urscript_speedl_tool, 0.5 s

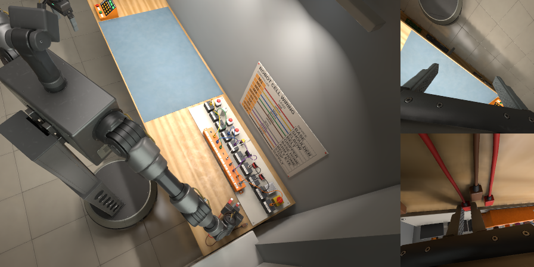R 356 1343 223, 45 72 53, -77 0 64, 15. L -547 848 982, 0 100 0, -81 0 59, 110. Base. Camera 1360, 10 89 44, 99 -11 0

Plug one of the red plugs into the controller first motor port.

speedl(in_tool([-0.038, 0.005, -0.058, 0.01, 0.04, -0.03]), a=5) # right
rq_move(255) # right
speedl(in_tool([0.000, 0.000, 0.000, 0.00, 0.00, 0.00]), a=5) # left
rq_move(0) # left
set_base([0.000, 0.000, 0.000])
